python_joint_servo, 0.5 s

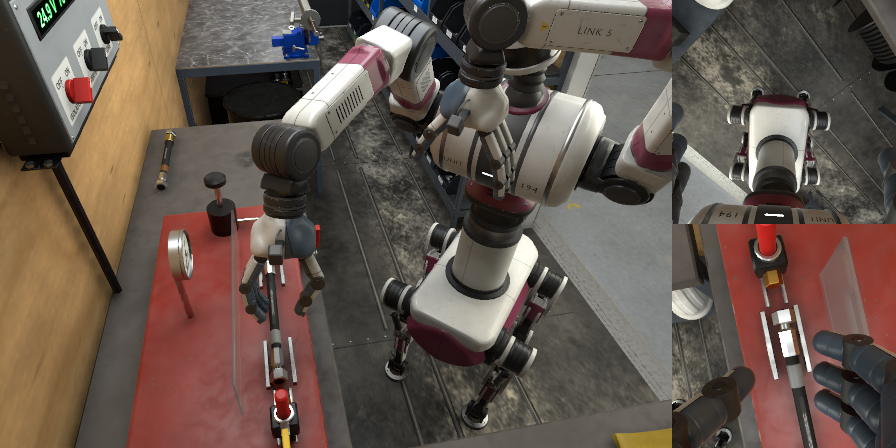R joints 157 -12 -7 65 27 -55 46, 764 -131 200, 36 18 -91, 60 -80 8, 39, tips 0 -29 145, 23 28 147, 0 28 147, -23 28 147. L joints 170 9 66 82 -28 -93 151, 460 0 333, 0 0 -100, 0 -100 0, 126, tips 0 76 145, 23 -74 147, 0 -74 147, -23 -74 147. Torso joints 124. Camera 1071 182 751, -61 -43 -67, -57 82 0
right.servo_j([2.741, -0.205, -0.116, 1.133, 0.466, -0.962, 0.795])
right.gripper.move(0.039)
right.move_thumb(0.000, -0.029, 0.145)
right.move_index(0.023, 0.028, 0.147)
right.move_middle(0.000, 0.028, 0.147)
right.move_ring(-0.023, 0.028, 0.147)
left.servo_j([2.960, 0.158, 1.148, 1.437, -0.497, -1.627, 2.632])
left.gripper.move(0.126)
left.move_thumb(0.000, 0.076, 0.145)
left.move_index(0.023, -0.074, 0.147)
left.move_middle(0.000, -0.074, 0.147)
left.move_ring(-0.023, -0.074, 0.147)
torso.move(0.124)

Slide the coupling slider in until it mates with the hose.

right.servo_j([2.738, -0.153, 0.002, 1.209, 0.606, -0.654, 0.753])
right.gripper.move(0.042)
right.move_thumb(0.000, -0.030, 0.145)
right.move_middle(0.000, 0.029, 0.147)
left.servo_j([2.960, 0.157, 1.147, 1.437, -0.497, -1.627, 2.632])
